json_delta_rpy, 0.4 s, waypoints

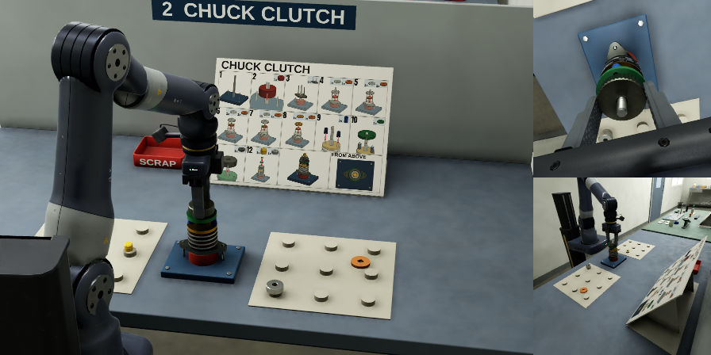R 419 -165 140, 0 0 -100, 100 -7 0, 50. Base. Camera -1091 -385 1012, 88 5 -47, 6 -100 0

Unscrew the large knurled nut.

{"arm": {"position": {"x": 0.2, "y": 1.1, "z": 0.7}, "rotation": {"roll": 0.0, "pitch": 0.0, "yaw": 50.3}, "grip": 0.35}, "base": {"forward": 0.0, "left": -0.1, "turn_left": 0.0}}
